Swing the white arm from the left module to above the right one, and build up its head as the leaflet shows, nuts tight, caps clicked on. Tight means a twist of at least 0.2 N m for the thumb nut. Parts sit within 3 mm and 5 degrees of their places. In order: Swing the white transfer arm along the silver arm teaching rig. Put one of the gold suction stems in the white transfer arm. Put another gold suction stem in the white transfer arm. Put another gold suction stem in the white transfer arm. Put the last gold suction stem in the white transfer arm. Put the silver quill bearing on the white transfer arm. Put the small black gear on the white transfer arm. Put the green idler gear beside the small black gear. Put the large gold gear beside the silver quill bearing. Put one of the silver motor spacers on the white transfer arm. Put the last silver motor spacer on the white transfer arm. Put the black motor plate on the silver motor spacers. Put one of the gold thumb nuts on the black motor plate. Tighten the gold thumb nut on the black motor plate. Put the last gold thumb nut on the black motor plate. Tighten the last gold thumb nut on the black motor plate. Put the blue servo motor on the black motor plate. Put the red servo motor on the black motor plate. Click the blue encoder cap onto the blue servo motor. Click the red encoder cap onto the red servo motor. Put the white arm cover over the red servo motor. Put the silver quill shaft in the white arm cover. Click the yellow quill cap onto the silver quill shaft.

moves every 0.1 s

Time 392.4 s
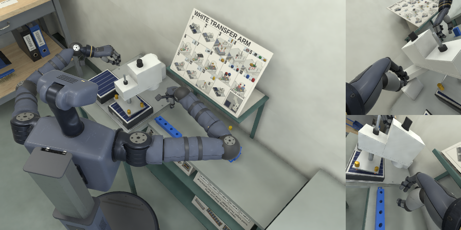C551 R495792499490599507483492598026t515527624i524567625m506567625r490540566l479539559e547747404 L423779561551585508416552487000t511460624i523452625m506449625r490459561l478460555e324765500

R530516496500519500500
R530516497500519499500
R530515497500520499500
R529515497500520500500
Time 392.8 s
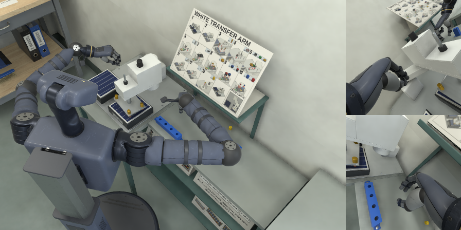C551 R508799498492599509512492599026t515527624i524567625m506567625r490540566l479539559e547746398 L423779561551585508416552487000t511460624i523452625m506449625r490459561l478460555e324765500

R529514496500519500500
R528514496500519500500
R528514496500520500500
R527514496500520500500
